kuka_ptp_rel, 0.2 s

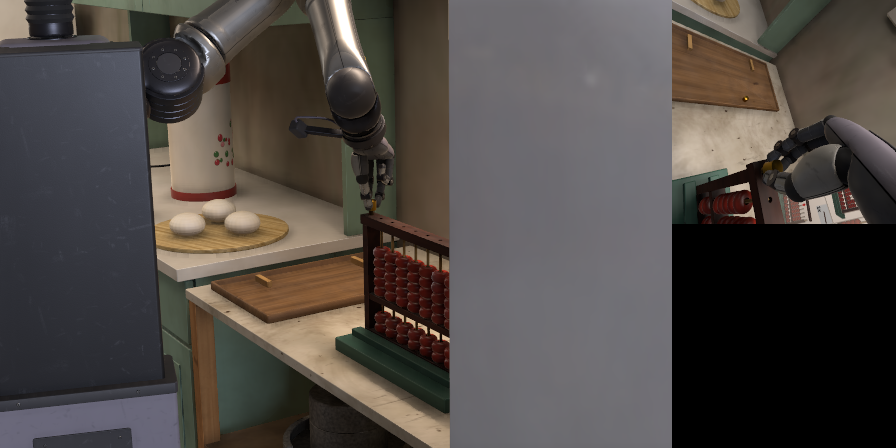R joints 144 46 -116 133 -87 87 26, 6 -445 236, 0 0 -100, 82 -57 0, 6, tips 12 30 104, 20 48 105, 5 49 105, -9 36 47. Torso joints 832. Base. Camera -1583 -54 628, 95 -20 -25, -22 -98 -3

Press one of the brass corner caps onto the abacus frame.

PTP_REL {A1 0.18, A2 0.43, A3 0.44, A4 -0.05, A5 0.46, A6 -0.36, A7 -0.41}
GRIP(0.0)
SET_thumb({thumb_x 0.0, thumb_y 2.0, thumb_z -1.0})
SET_index({index_x 0.0, index_y -1.0, index_z -0.5})
SET_middle({middle_x 0.0, middle_y -1.0, middle_z -0.5})
